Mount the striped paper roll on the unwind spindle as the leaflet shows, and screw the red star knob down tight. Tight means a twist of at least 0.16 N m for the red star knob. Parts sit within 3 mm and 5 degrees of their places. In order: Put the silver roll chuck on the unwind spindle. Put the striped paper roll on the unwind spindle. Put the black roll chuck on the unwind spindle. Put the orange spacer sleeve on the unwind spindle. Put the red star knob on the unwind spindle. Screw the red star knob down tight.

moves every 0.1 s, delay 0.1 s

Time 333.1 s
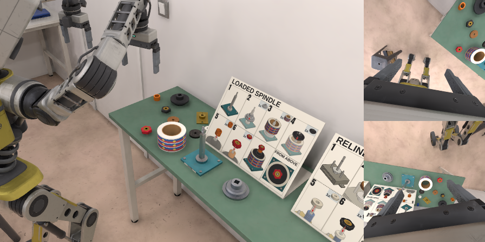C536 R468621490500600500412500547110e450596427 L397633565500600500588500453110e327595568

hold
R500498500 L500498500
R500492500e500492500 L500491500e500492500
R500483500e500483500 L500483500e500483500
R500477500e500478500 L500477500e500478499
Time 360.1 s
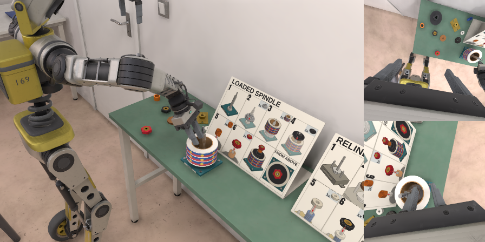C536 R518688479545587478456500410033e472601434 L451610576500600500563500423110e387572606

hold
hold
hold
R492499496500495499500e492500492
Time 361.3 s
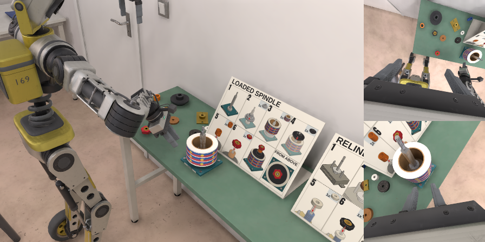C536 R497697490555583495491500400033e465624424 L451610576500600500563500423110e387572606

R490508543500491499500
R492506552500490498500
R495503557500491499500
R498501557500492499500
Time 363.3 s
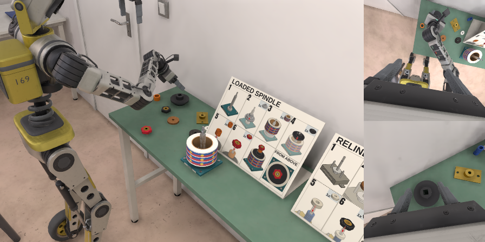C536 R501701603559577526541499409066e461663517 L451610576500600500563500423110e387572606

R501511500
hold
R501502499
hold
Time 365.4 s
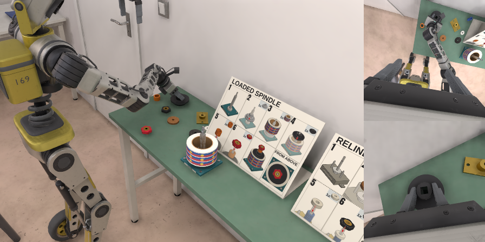C536 R501716602558577526541499409039e458667517 L451610576500600500563500423110e387572606

R500471501
R500468501
R501476500
R501488500
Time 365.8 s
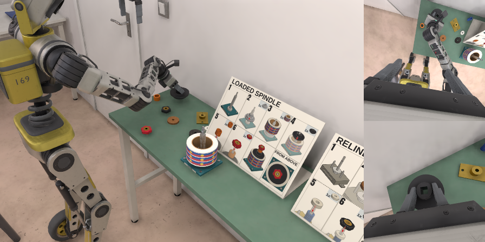C536 R501704602558577527541500409040e461665516 L451610576500600500563500423110e387572606

hold
hold
R499499501
Re508492500
Re514486499
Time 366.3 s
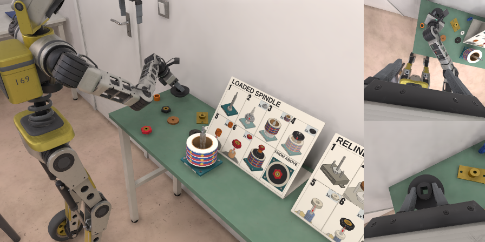C536 R501704603558577527541500409040e461665516 L451610576500600500563500423110e387572606

Re515484499
Re514484500
Re511486500
hold
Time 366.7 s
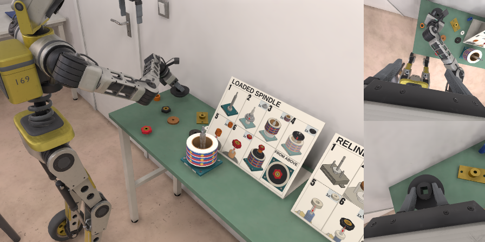C536 R501704602558577527541500409040e468657516 L451610576500600500563500423110e387572606

hold
hold
R501487492500499500500
R503476482500497500500
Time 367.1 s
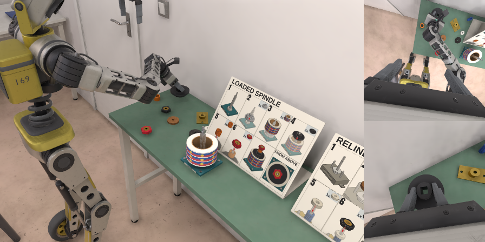C536 R501702601558577527542500409040e469656514 L451610576500600500563500423110e387572606

R507470468500496500500
R509470457500495500500
R510471451500495499500
R510474450500495499500
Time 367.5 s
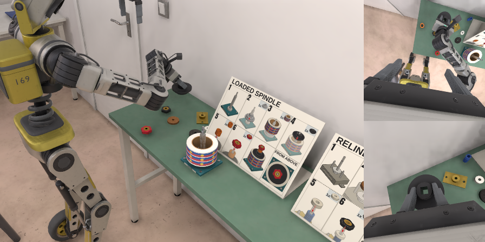C536 R505690585556576531548500412040e479654496 L451610576500600500563500423110e387572606

R511476450499496500500
R513478449499496500500
R513478449500496500500
R512478449500496500500
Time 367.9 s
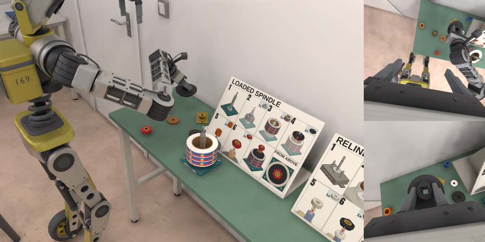C536 R510680563554577535554500416040e484648472 L451610576500600500563500423110e387572606

R511479449500496500500
R511482449500496500500
R512482448500496500500
R511482448500497499500
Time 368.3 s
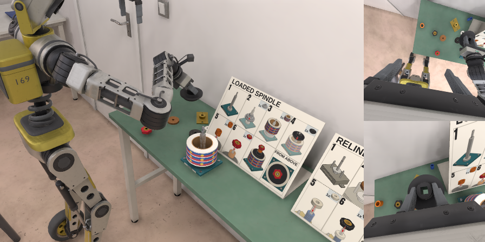C536 R515672541551577538559500419040e480637448 L451610576500600500563500423110e387572606

R510483447500497499500
R509485446500496500500
R509488445500496500500
R509490445500497500500
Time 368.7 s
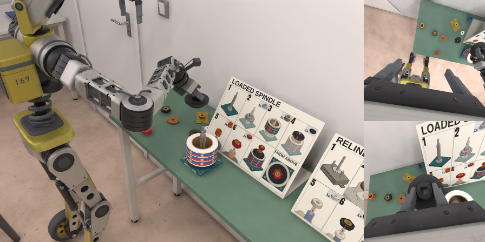C536 R518667520550577541563500422039e472625431 L451610576500600500563500423110e387572606

R509493446500497500500
R508497449499497500500e466467479
R507503458e474479486
R505509470500499499500
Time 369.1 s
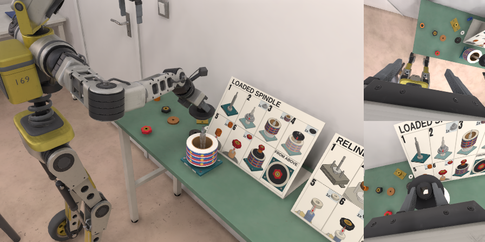C536 R522666496548577543567500425039e454606417 L451610576500600500563500423110e387572606

R502512484
R500511494
R500506499
hold
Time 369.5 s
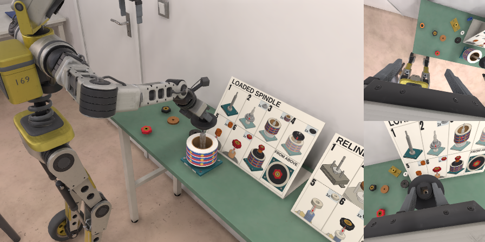C536 R523670492548577543567500426039e452605416 L451610576500600500563500423110e387572606

hold
R499499500
R499500500
R500507501
R500515502500501500500
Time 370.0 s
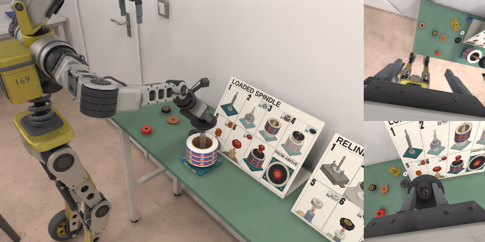C536 R523672492548577543567500426039e453605416 L451610576500600500563500423110e387572606

R499520501
R499521501
R499520500
R499520501
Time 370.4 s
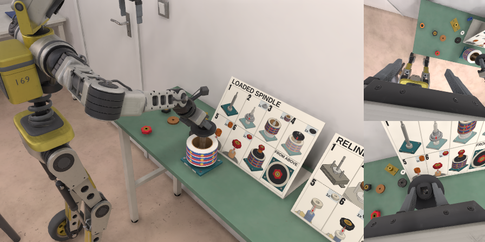C536 R523681492548577543566500425039e456608418 L451610576500600500563500423110e387572606

R499520500
R499520501
R500517501
R499514500
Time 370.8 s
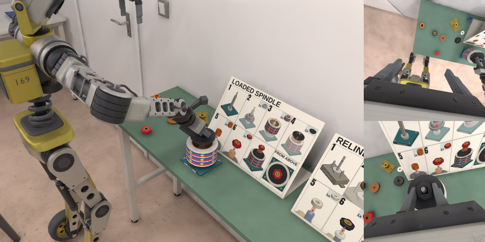C536 R523690492548577542566500425039e459611419 L451610576500600500563500423110e387572606

R499511500
R499510500
R499509500
R499508500
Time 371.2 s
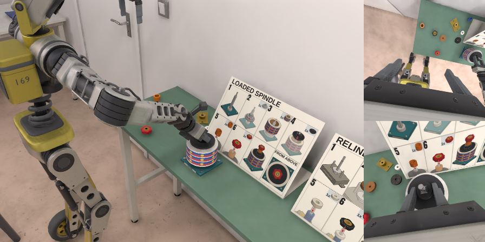C536 R523694492548577542566500425040e460613420 L451610576500600500563500423110e387572606

hold
R499503500
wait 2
R499504500500500501514
hold
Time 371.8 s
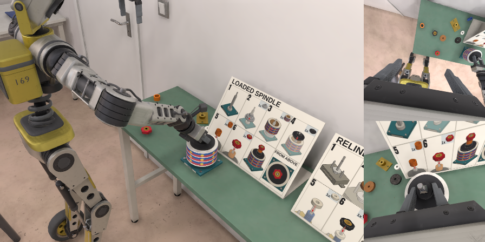C536 R523695492549576543567499425040e461614420 L451610576500600500563500423110e387572606

hold
hold
R500496500
R500486500
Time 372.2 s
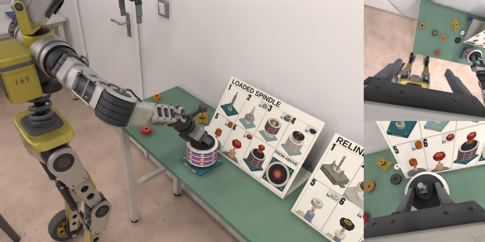C536 R523696492548577543567500425054e461614421 L451610576500600500563500423110e387572606

R501473499
R501463498500501500500
R498457501499502501500
R493454509498503502500e490491495
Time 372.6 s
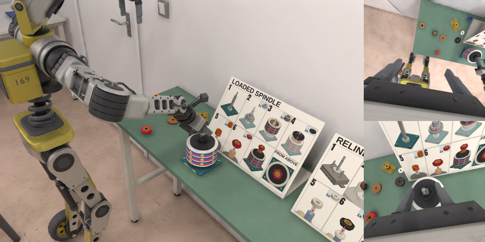C536 R523680492548577541565500424054e456607418 L451610576500600500563500423110e387572606

R487461522498503503500e500503500
R482475534497503504500e515517508
R480488542497503504500
R479496546497502503500
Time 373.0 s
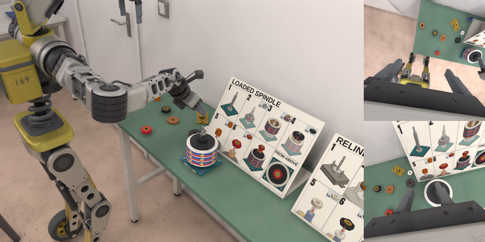C536 R515668506546581536562500421054e461613421 L451609576500600500563500423110e387572606

R478502547497502503506
R478506547497502503500
R477511547498502503500
R477513546498501503500
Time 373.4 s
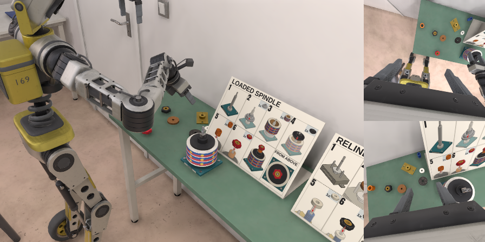C536 R507670524543584532560500420060e472626432 L451610576500600500563500423110e387572606

R477514546498501503500e522530552
R478514548498501502500e518526555
R480514548499501502500e513522555
R480515547499501502500
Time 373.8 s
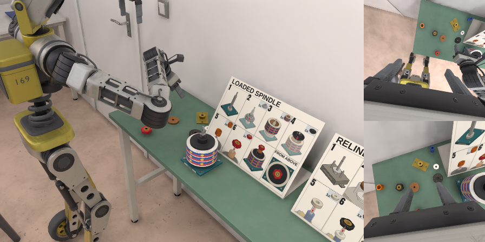C536 R496677547540587529558500419060e484642461 L451610576500600500563500423110e387572606

R480515546499501502500
R479516546
R480517546499500501500
R482517546499500501500
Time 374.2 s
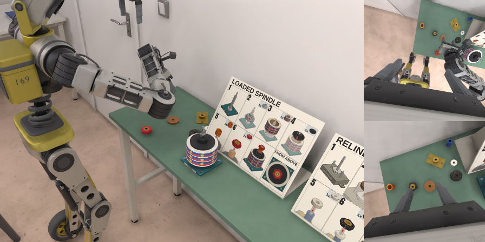C536 R488683565539588527557500418060e484648478 L451610576500600500563500423110e387572606

R483517547500501501500
R482519547500501501500
R482520547
R483520546500501501500
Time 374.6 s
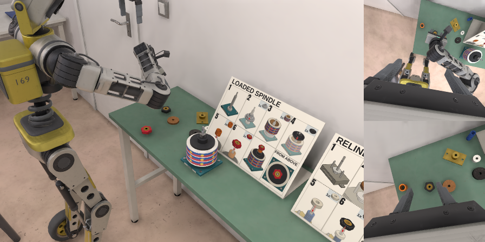C536 R479692588538589525556499417060e477652505 L451610576500600500563500423110e387572606

R484521544500501501500
R483524541500502501500
R485526534500502501500
R490526524500502502500
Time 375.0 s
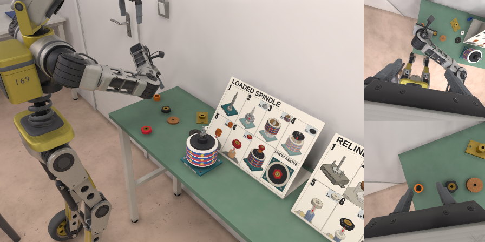C536 R472702605537590523554499416060e465654522 L451610576500600500563500423110e387572606

R495522513
R499517504500501501500
R501511500
hold
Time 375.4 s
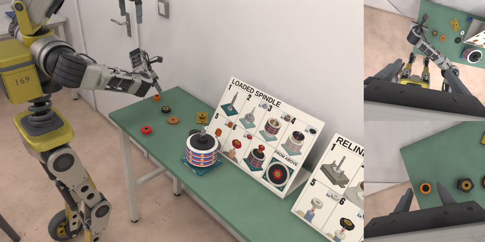C536 R471710609536591521552499415060e461655526 L451610576500600500563500423110e387572606

hold
hold
R500511500
R501521501
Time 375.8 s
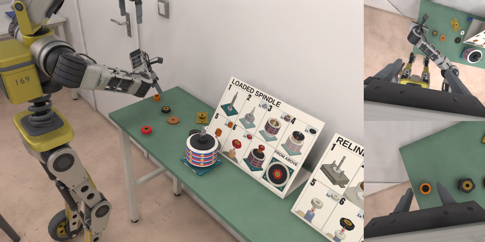C536 R471711609536591522552500415060e461656526 L451610576500600500563500423110e387572606

R501525501
R501523501501499499500
R500518500
R499512500
